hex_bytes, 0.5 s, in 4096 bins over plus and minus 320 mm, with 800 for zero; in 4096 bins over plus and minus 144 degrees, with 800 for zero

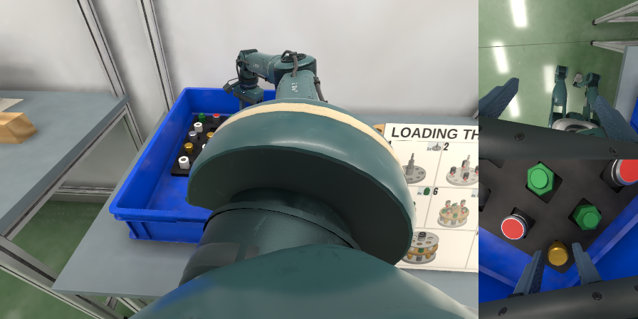R 32 427 729, 0 100 1, -71 0 71, 41. L -376 67 -194, 0 100 0, 31 0 95, 110. Base. Head -72 42. Camera 474, 0 67 74, 100 0 0

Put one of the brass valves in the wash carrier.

7FB7FF8088027FE7FFFDB800800800800800800000800800800800800
